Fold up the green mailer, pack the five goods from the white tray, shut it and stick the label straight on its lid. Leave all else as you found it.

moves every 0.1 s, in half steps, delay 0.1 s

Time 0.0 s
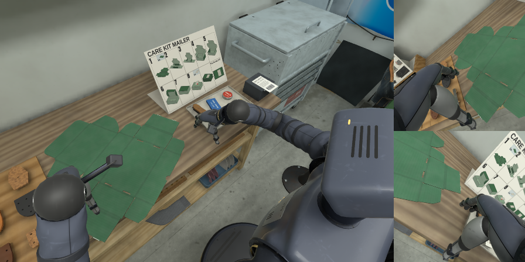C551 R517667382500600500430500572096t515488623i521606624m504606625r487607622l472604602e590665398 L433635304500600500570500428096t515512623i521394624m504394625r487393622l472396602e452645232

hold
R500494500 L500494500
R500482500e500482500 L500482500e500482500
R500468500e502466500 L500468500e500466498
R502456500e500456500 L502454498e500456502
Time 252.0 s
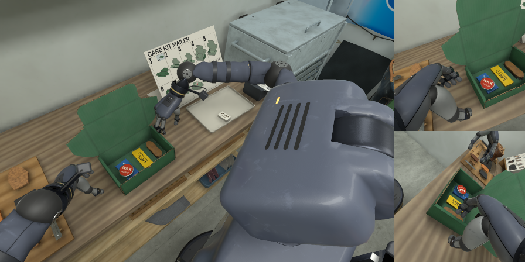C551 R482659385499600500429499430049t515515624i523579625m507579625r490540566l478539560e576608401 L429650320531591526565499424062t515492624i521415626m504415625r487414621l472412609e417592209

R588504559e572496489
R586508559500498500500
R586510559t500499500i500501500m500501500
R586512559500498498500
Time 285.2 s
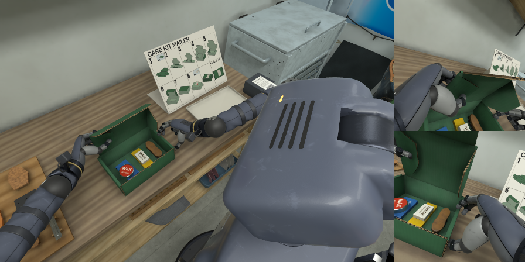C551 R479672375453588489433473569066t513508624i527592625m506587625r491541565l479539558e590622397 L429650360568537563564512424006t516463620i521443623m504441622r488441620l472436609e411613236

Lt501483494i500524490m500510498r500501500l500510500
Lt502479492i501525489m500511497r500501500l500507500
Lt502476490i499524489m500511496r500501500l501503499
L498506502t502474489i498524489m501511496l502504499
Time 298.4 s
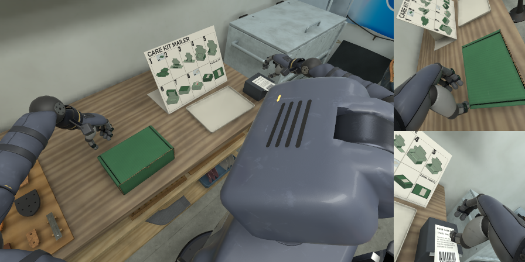C551 R594647465479589540463455581030t515525624i524570625m506571625r490540566l479539559e646604355 L425649356494599487454486412036t515479624i521427625m504428625r488427622l473425609e415595264

R542498535508506500500
R521498517t500499500
R507500504502502498500
hold
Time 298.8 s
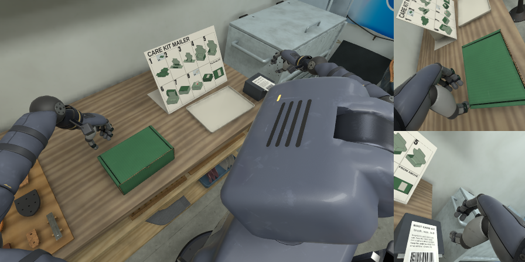C551 R604647474480587545467451580031t515524624i524570626m506570625r490540566l479539559e645607358 L425649356494599487454486412036t515479624i521427625m504428625r488427622l473425609e415594264

hold
L500500500
hold
L500498498
R502500498 L503498496
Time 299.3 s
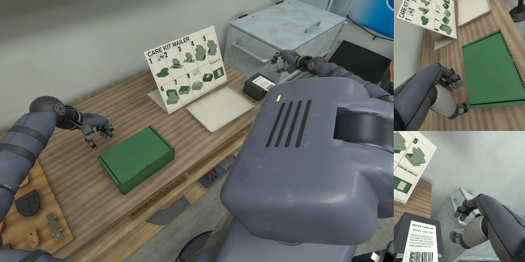C551 R604647474481587546467450580031t515524624i524570626m506570625r490540566l479539559e645606357 L425649356494599487454486412036t515479624i521427625m504428625r488427622l473425609e415594264

hold
hold
hold
B500500501
B498500508
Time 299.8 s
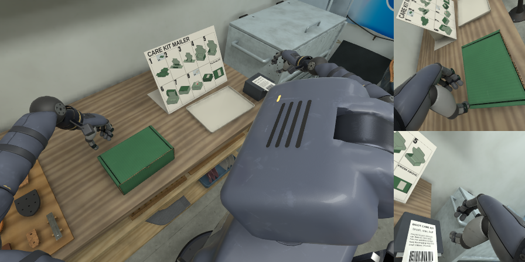C551 R604647474481587546467450580031t515524624i524570626m506570625r490540566l479539559e645606357 L425649356494599487454486412036t515479624i521427625m504428625r488427622l473425609e415594263

B494500520
R496498499 L498498498 B491500534
B488499546
L499498496 B485499556
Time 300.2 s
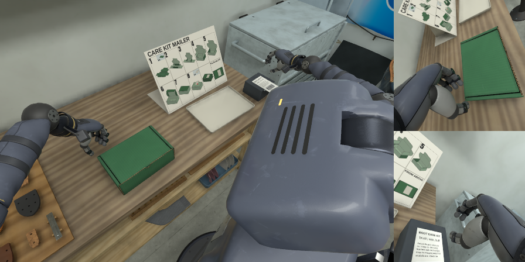C551 R594647475479587545463450578031t515524624i524570626m506570625r490540566l479539559e641606361 L422649348494599487459485410036t515479624i521427625m504428625r488427622l473425609e417594254

R496498499 L499500496 B482499563
B481499569
B480499573
L500500498 B480499574
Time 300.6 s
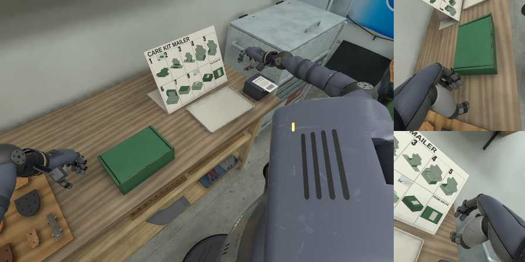C551 R558647476471587540448450570031t515524624i524570626m506570625r490540566l479539559e627606373 L414649318497599486477486404036t515479624i521427625m504428625r488427622l473425609e427594225

B480499572
B481499568
B483499562
B486499553
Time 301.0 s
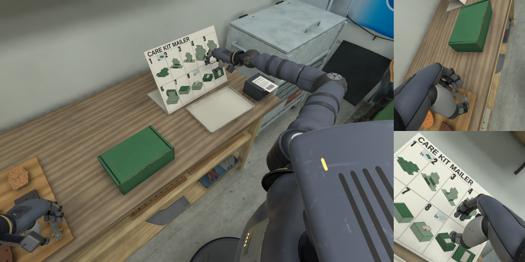C551 R519647468463587533434450557031t515524624i524570626m506570625r490540566l479539559e608606383 L413649282500599486498486401036t515479624i521427625m504428625r488427622l473425609e446594195

L500500502 B489499542
R502502502 B492500529
L499500504 B495500516
R505500503 L501500506 B496500504
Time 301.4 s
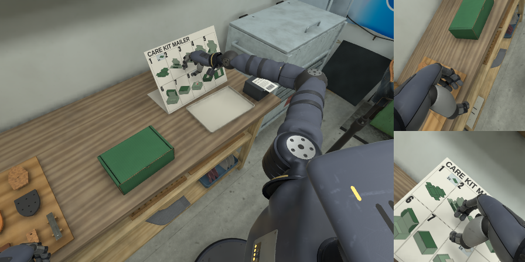C551 R496647459459587528427450548031t515524624i524570626m506570625r490540566l479539559e596606387 L416649261502599486512486402036t515479624i521427625m504428625r488427622l473425609e460594179

B490500495
R502500500 B479500488
B467500482
B456501477
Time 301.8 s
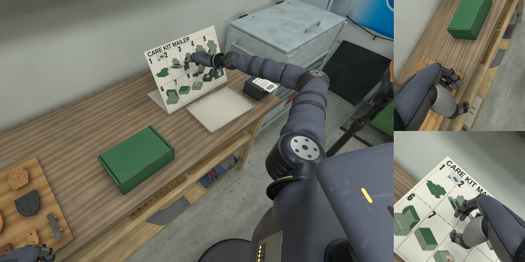C551 R502648460459587528427451548031t515524624i524570626m506570625r490540566l479539559e602606386 L420649262502599486511486402036t515479624i521427625m504428625r488427622l473425609e465594179

R511496498 B447501472
L504496501 B441502470
B438502468
B436502468
